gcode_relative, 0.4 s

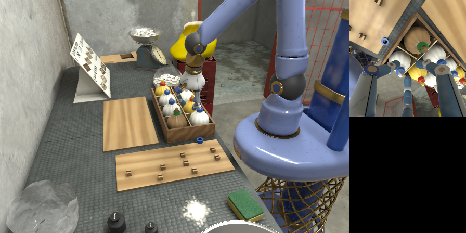R 347 -162 156, -1 -20 -98, 16 -97 19, 39, tips 0 -27 146, 24 14 147, -24 14 147. Base. Camera 591 661 632, -18 -83 -53, -98 22 -1

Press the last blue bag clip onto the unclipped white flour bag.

G91 G1 X-18.9 Y64.2 Z-60.7 A-3.4 B-1.0 C-6.7 S38.5
